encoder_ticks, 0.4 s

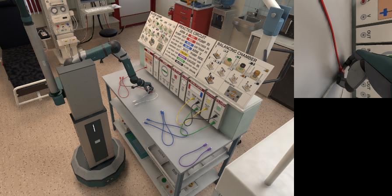R joints 103 67 96 -35 -53, -96 -611 852, -56 -29 -78, 46 -89 0, 2, tips 17 33 108, 19 55 109, 7 45 63. Torso joints 772. Base. Camera -1289 194 1978, 65 -41 -64, -53 -85 0
3216,2814,3135,1655,1440,2,17,33,108,19,55,109,7,45,63,772,0,0,2048

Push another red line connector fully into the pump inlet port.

3210,2782,3165,1637,1417,0,20,52,96,24,34,96,7,45,63,771,0,0,2048
